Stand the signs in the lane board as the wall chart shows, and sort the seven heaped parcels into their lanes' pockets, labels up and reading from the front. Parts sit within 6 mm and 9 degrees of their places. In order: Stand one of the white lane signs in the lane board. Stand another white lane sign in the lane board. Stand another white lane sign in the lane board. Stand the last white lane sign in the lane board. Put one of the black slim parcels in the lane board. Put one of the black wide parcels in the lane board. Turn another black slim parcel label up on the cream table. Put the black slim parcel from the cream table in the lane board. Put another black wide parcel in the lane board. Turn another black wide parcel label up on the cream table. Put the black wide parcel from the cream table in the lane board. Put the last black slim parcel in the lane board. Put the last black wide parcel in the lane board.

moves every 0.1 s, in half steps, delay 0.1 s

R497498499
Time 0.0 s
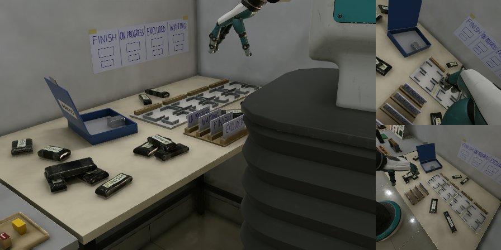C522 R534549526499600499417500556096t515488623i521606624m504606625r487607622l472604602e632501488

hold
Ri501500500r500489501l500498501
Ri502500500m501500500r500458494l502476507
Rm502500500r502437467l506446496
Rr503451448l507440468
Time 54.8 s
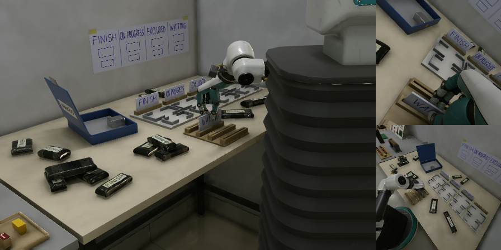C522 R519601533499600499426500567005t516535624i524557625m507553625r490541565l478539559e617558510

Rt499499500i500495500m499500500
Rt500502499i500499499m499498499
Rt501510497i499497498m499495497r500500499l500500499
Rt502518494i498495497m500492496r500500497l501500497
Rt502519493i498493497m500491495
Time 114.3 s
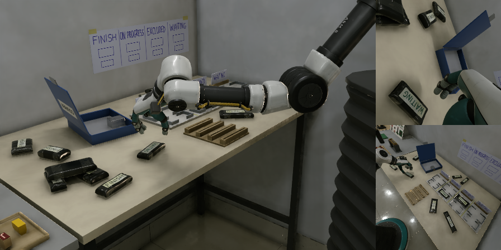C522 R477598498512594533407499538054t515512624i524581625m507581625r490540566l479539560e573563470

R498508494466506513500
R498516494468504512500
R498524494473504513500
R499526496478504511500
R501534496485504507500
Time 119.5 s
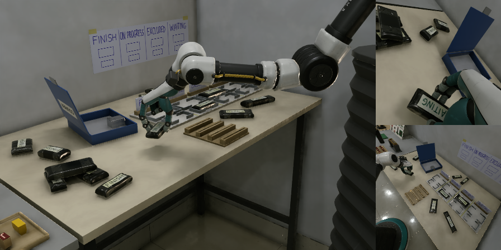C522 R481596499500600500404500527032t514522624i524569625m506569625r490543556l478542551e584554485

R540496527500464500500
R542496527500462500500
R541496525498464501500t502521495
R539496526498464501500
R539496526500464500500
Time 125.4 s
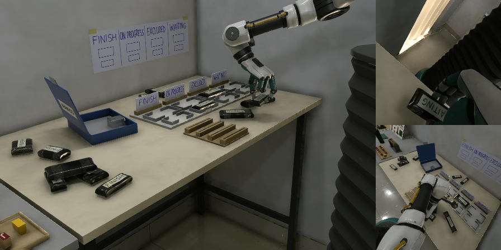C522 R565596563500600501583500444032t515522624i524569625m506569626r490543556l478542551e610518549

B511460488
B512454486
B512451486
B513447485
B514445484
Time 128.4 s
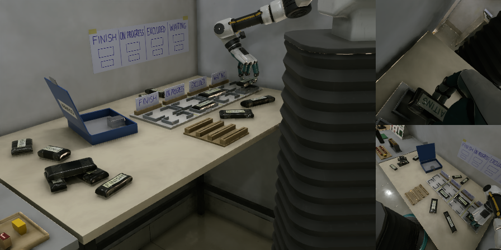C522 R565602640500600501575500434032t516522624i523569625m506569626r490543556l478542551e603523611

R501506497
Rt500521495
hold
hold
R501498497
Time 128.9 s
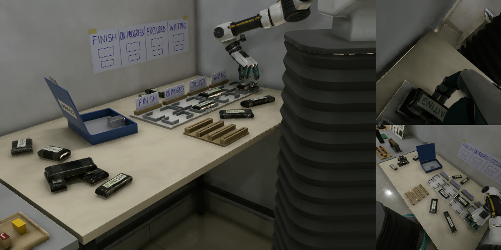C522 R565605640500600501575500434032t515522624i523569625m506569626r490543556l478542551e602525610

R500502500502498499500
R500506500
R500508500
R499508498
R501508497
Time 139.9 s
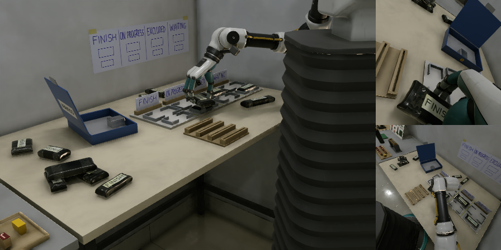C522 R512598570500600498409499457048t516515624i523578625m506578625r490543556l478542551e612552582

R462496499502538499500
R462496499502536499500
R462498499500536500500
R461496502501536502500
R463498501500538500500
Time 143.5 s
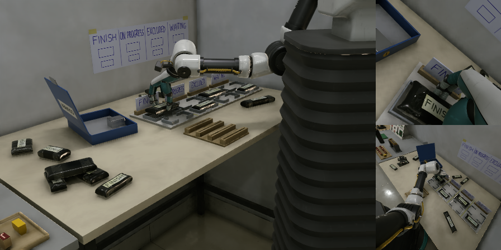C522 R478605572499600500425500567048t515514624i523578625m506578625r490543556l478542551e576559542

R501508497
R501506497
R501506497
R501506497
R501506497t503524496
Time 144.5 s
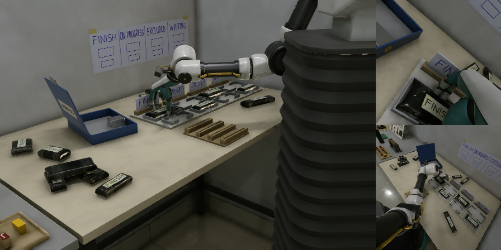C522 R478609572499600499426500567048t516514624i523578625m506577625r490543556l478542551e576559542

Rt501520497i499490499m500490498
Rt500508499i499496499m500496499
Rt500499500i500501500m500501500
Rt500497500i500503500m500503500
Rt500496500i500505500m500505500
Rt500494500i500507500m500507500r500498504l500499503
Rt500496500i500504500m500505500
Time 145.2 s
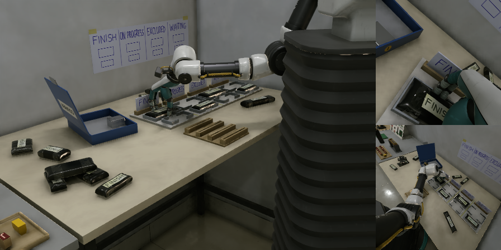C522 R478610572499600499426500567055t516511624i523581625m506581625r490543556l478542551e576559542

Rt499499500m500502500r500498507l501498506
Rl500499503
Rr500500504l500500503
Rr500500502l500500502
Rr500500502
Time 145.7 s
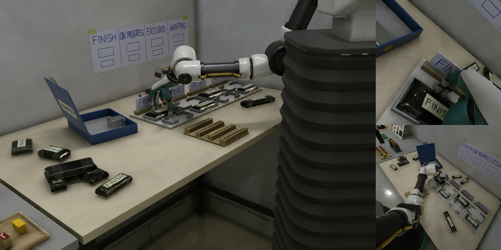C522 R478610572499600499426500567062t515508624i523585625m506585625r490541564l478540557e576559542

Rl501499502
Rr500500501
R501492497
R501478497
R503460497
R505438496
R505428494
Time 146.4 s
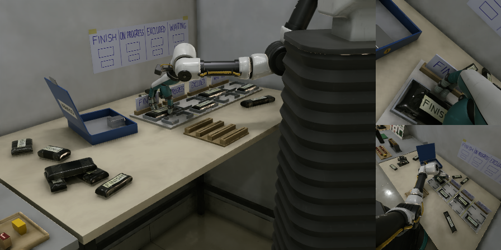C522 R478606572499600499426500567062t515508624i523585625m506585625r490541566l479539559e576559542

R506434494
R505452494
hold
R501490497
hold
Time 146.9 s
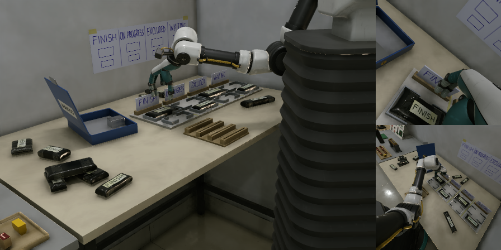C522 R479594571499600499426499567062t515508624i523585625m506585625r490541566l479539559e576559541

hold
B500502502
B500510510
B499522523
B498535536
B498546547
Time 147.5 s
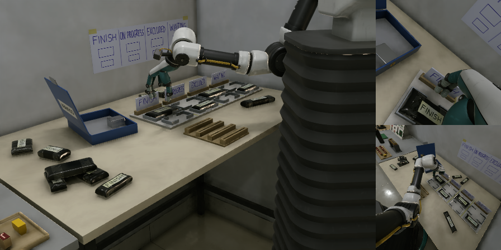C522 R477595564499600499424500565062t515508624i523585625m506585625r490541566l479539559e575559536

B497554555
B497557559
B496558560
B496556559
B497550553
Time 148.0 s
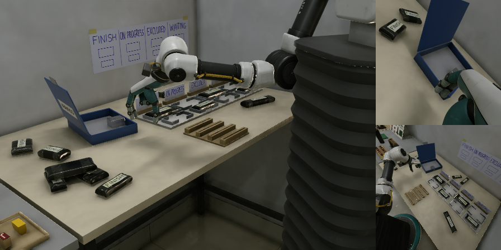C522 R469594508499600499413500549062t515508624i523585625m506585625r490541566l479539559e570559502

B498540542
B499529530
B499515516
hold
hold
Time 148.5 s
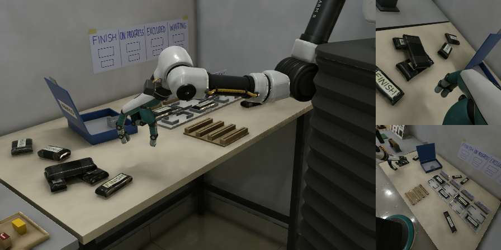C522 R471594470499600500407499536062t515508624i523585625m506585625r490541566l479539559e571559478

hold
hold
hold
hold
hold
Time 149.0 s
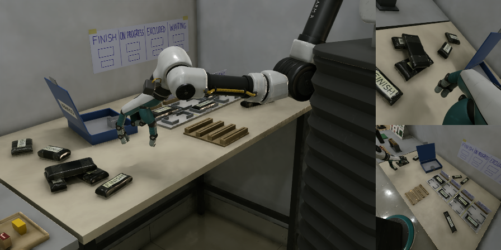C522 R470594472499600499407500536062t515508624i523585625m506585625r490541566l479539559e571559478

hold
hold
Rt500499500i500501500m500499500
R503496497t500495501i498507501m499487496
Rt500487501i495512501m499470480
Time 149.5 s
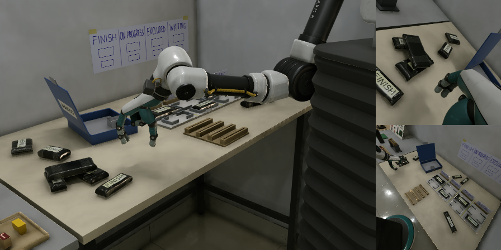C522 R470594472499600499407500536062t515508624i523585625m506585625r490541566l479539559e571559478

Rt500483499i494517499m499465463
Rt500486497i494512497m500475461
Ri498507498
Ri498503499m501497490
Rt500499500m501499494
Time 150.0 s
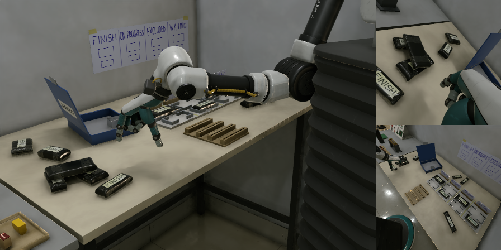C522 R470594471499600499407500536071t515489623i516605624m505544581r490541566l479539559e571559478

Rt500502501i499498501m501500495
R497496499499502503500t500516502i499488502
R493496498497506503500i500489502m500500499
R484496497494512506500
R477496494490516509500t500501500i500496500
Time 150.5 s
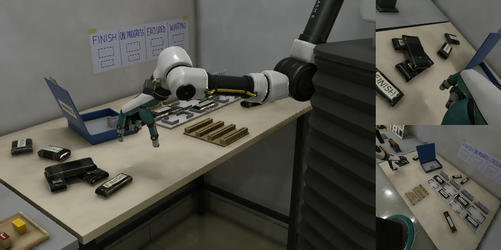C522 R470594471498600498407499538054t515501625i515596626m507544575r490541566l479539559e571559478

R469496495487520512500t500500499i500496500
R465496496484524515500
R463496497482526516500t500505500i500496500m500500499
R463498495482526516500t500502500i500499500
R461498495484526515500t500499500
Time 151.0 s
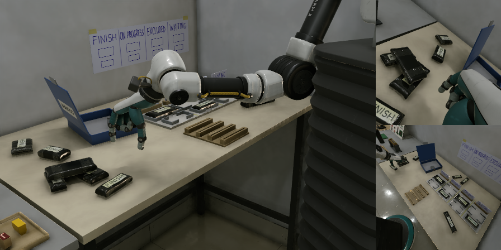C522 R462594470488599488415496553048t515504624i515590626m506544574r490541566l479539559e567557478

R461500495484526517500t500498500
R461498495483528518500m500500501
R463500495482526516500
R463500495482526516500
R465502494484526515500
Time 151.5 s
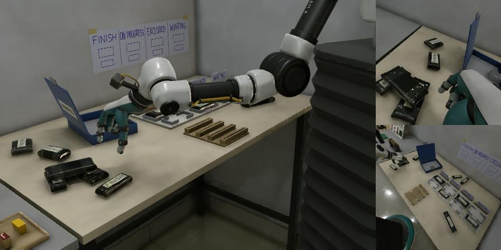C522 R451594469471593479430495571048t515503624i515590626m506544574r490541566l479539559e562555476

R465502494484526515500
R464502492484526515500
R467502494484524515500
R471504494486522515500
R478516496488518510500
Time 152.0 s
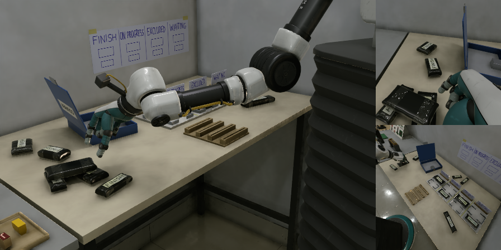C522 R441596467455586474447498585048t515503624i515590626m506544575r490541566l479539559e555550473

R486532496494512506500
R495542497497506503500
R500542500
R500532500
R503524501
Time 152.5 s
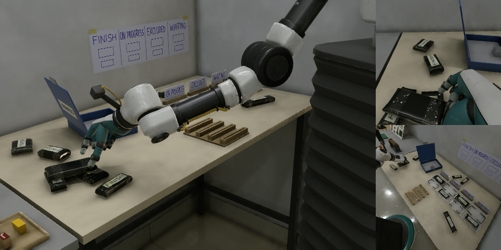C522 R438603467449582474455500589048t515503624i515590626m506544575r490541566l479539559e550547471

R502512499
R502504499
hold
hold
hold
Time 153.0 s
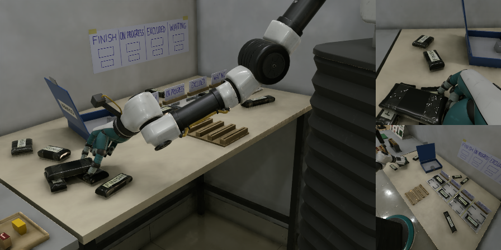C522 R437607467448582474455500589048t515503624i515590626m506544575r490541566l479539559e548545471

Rt500505500i500496500
hold
Rt500505500
Rt500504500i500496500
Rt500504500
Rt500504500i500496500
Rt500504500i500496500
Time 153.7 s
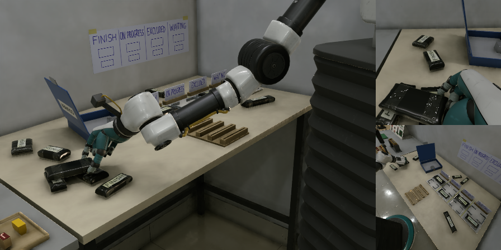C522 R437607467448582474455500589038t515510624i515584626m506544575r490541566l479539559e548545471

Rt500503500i500496500
Rt500503500i500495500
Rt501500500i500499500
Rt501509499i501491499m500500498r500500499l500500499
Rt501518497i502483497m500500497r500500497l500500497
Rt501523496i502478496m500500497
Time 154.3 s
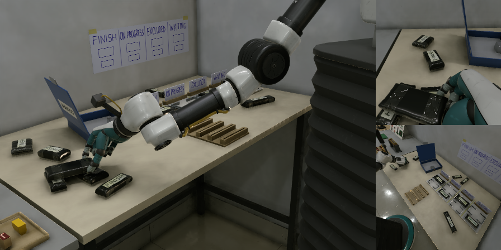C522 R437607467449582474455500589032t515514624i515579626m506544573r490541565l479539559e548545471

Rm500500497r500500497l501500497
Rt501524495i502476495m500500497r500500497
Rm500500497l501501498
Rm500500497r500500497l500500498
hold
R504492499m500500497r500501497l500500498
R502488499501500497500
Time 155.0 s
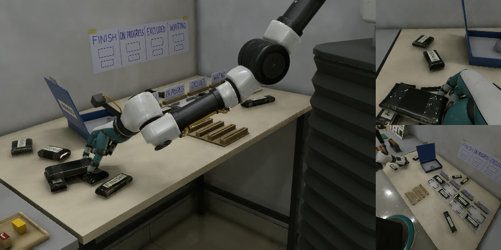C522 R437607467449582474455500589031t515515624i515578625m506544567r490540559l479539553e548545471

R502480499503500495500m500500497l500501499
R500474500506500492500r499501498l500501499
R499470498505500490500
R501468497505500488500m500501499r500501499l500501499
R501470497505500490500
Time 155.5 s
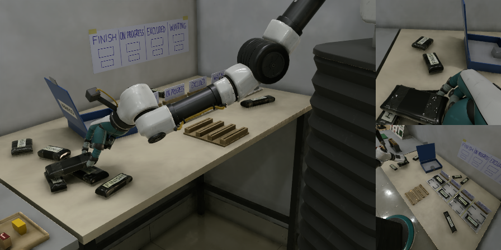C522 R437603467453585476455500589031t515515624i514578625m506544564r490542556l479541551e548545471

R504478499504500492500
R501484497503500495500
hold
hold
hold
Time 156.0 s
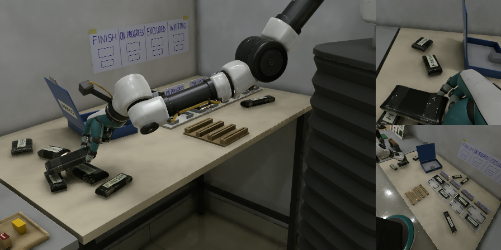C522 R437600467458588478455500589031t515515624i514578625m506545563r490542556l478541551e547543469

hold
R505490503504498499500
R508482506508496498500
R509472510511494495500
R510464512515492493500
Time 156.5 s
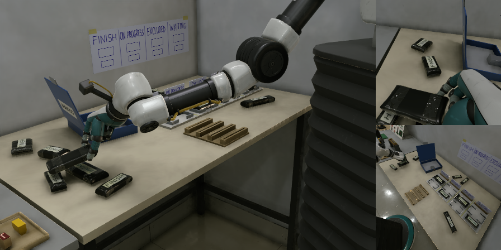C522 R438598468459589480454498589031t515515624i514578625m506545563r490542556l478541551e547544470

R511458515518488490500
R512458517524486488500
R514460519526484488500
R517462520529484485500
R517464522529484485500
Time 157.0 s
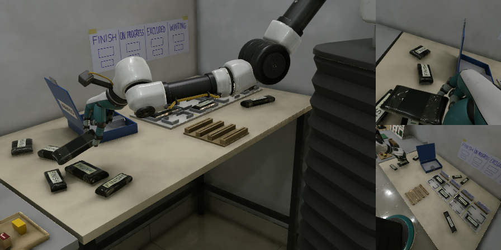C522 R441590472469595492444488582031t515515624i514578625m506545563r490542556l478541551e549545471

R517466520529482485500
R519470521529482485500
R519474521529482485500
R520478523529482487500
R520480523529482487500
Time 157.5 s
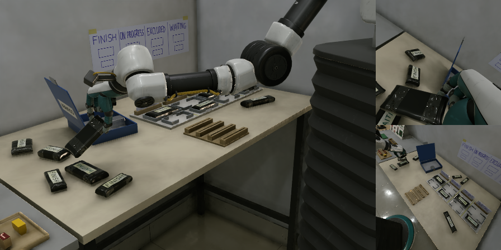C522 R445584478481597512431478569031t515515624i514578625m506545563r490542556l478541551e550547472

R522484523529484485500
R522484523529484485500t500524495r499501500l500501500
R522488523529482485500
R522490525529482485500
R522492525529482485500
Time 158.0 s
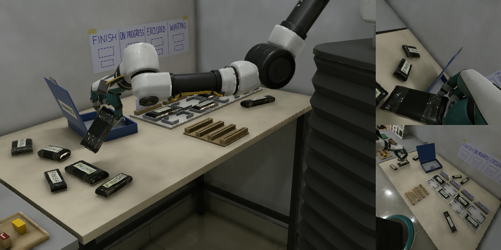C522 R450581485489594533419473551031t513515624i514578625m506545563r490543556l478542551e553549473

R525494526529484487500
R527496525529482487500
R527496527529482485500
R527498527529482485500
R525500528529484485500
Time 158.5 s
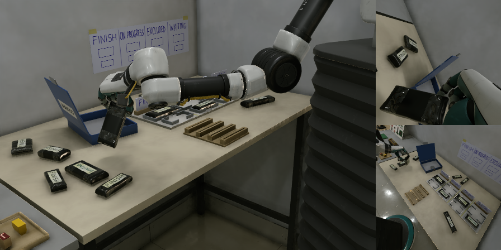C522 R455580492494585553409474532031t513515624i514578625m506545563r490543556l478542551e557552477

R525502528529484485500
R528502529529482485500t503524495i503476495
R530504528527482487500
R530506530529482485500
R530508530529482485500
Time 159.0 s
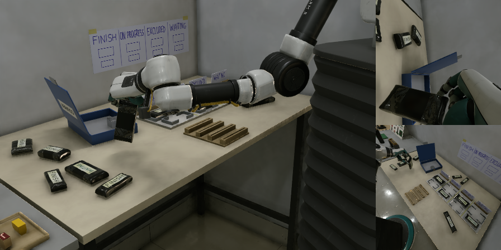C522 R461581500495571571403480513031t514515624i515578625m506545563r490543556l478542551e564556481

R530508530529482485500
R532510530527484487500
R530510530527484487500
R530510528526486488500
R527510525523486487500
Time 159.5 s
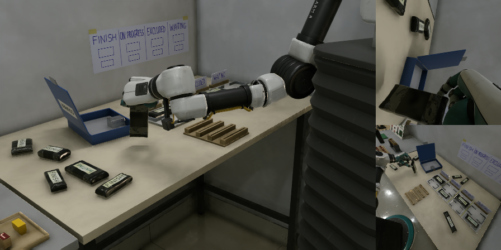C522 R468583508491553584401490496031t514515624i515578625m506545563r490543556l478542551e572559487

R522508523518488490500
R518506517514490491500
R514504512511494495500
R511502507509496495500
R506500505
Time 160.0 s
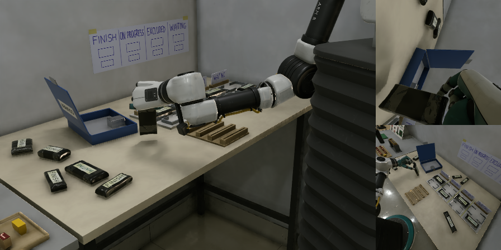C522 R472585513488543590401499487031t514515624i515578625m506545563r490543556l478542551e578561493

hold
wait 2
R501498497
R501504497
R501508497
R502510499
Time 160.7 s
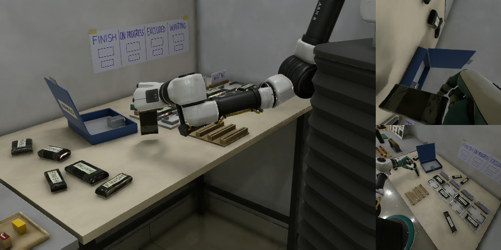C522 R472586514488542590401500486031t514515624i515578625m506545563r490543556l478542551e578561493

R502510499
R502510499
R501508497
R501506497
R501504497
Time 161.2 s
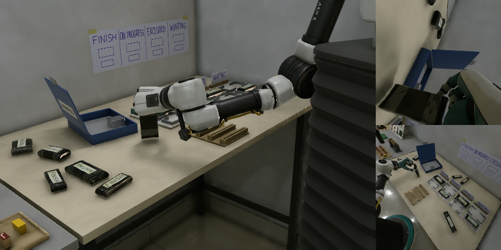C522 R472589514488542590401500486031t514515624i515578625m506545563r490543556l478542551e578561493

R501504497
hold
hold
hold
R502500493t503523496i502478496
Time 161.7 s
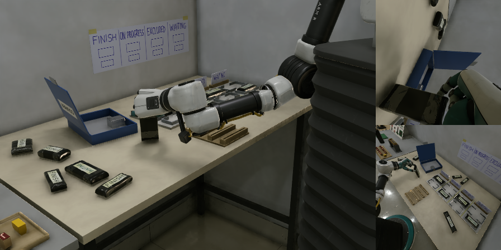C522 R472590513488542590401500486031t514515624i515578625m506545563r490543556l478542551e578561493

R502502487t503521496i502480496
R503506476t502519497i502481497
R505506469t501518497i502482497
R507506469494498500500t501517497i502483497
R506506471487498500500
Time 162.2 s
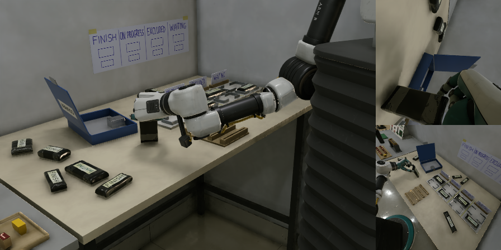C522 R473592509487542590401500486032t515515624i515578625m506545563r490543556l478542551e578561490

R506506477483500499500i502484498
R504506480482500497500t501516498
R503504482482500495500
R503504482482500497500
R503504484480500498500t500513498i501487498
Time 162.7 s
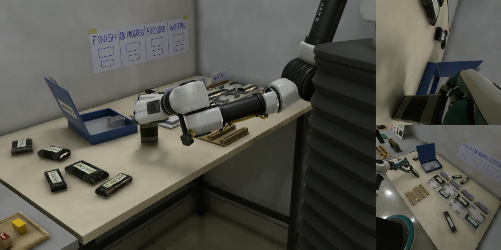C522 R474594504488554583401500486027t516518624i515576625m506545563r490543556l478542551e579562487

R504506486480500498500
R504506486480500498500
R502506487482500497500
R502506487482500497500
R502506487482500497500
